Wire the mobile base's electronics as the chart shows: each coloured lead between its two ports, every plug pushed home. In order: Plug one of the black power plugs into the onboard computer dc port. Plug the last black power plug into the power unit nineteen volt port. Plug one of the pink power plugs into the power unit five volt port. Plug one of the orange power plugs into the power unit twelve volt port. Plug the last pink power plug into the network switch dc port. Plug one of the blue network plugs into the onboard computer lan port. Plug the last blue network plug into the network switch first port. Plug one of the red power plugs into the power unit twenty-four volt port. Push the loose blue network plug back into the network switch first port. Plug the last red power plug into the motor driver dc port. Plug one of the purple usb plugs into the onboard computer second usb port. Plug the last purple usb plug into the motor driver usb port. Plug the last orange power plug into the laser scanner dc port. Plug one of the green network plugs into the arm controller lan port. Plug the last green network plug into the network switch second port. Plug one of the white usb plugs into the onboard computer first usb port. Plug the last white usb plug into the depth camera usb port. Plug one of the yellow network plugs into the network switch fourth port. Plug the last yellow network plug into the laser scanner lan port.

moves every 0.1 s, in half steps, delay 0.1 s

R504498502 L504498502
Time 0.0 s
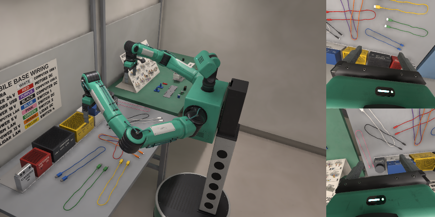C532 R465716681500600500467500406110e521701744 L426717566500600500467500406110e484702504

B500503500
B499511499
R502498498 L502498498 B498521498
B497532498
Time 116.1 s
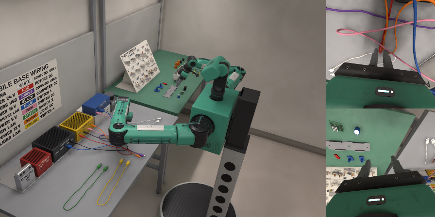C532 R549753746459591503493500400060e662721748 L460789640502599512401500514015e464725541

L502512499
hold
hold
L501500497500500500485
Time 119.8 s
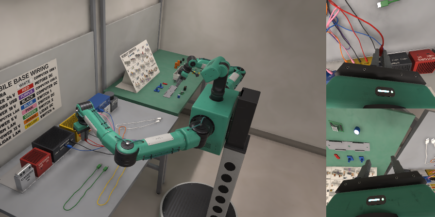C532 R549753746459591503493500400060e662722748 L411760566491599509432500427010e479714493

L448506400501480502500e513502479
L446508401499478503500e508498488
L443520409498478501500
L441532423498478501500
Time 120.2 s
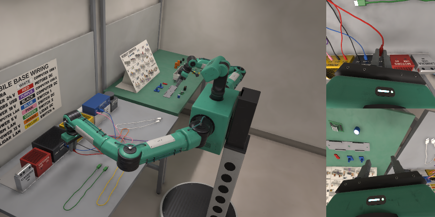C532 R549753746459591503493500400060e662722748 L400762545490599508444501417010e482715488

L441554454500478500500
L441570484501480502500
L442568507499486503500
L449554518499492503500
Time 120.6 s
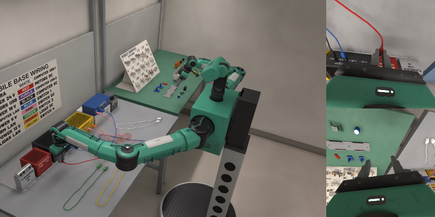C532 R549753746459591503493500400060e662722748 L387773534489599506457501410010e479719494

L459538520
L470524515
L484510509
hold
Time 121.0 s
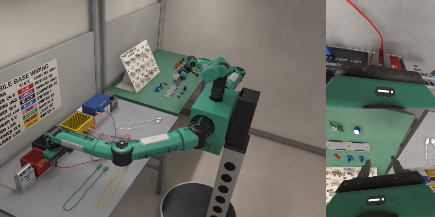C532 R549753746459591503493500400060e662722748 L378782537489599505461501408010e473723505

hold
L502498499
L500500500
L490500502499500498500
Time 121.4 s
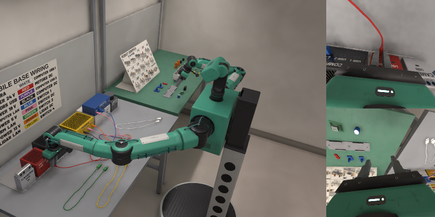C532 R549753746459591503493500400060e662722748 L377783538488599505461500408010e472723506

L482500503
L483498505
L486498504
L486498504
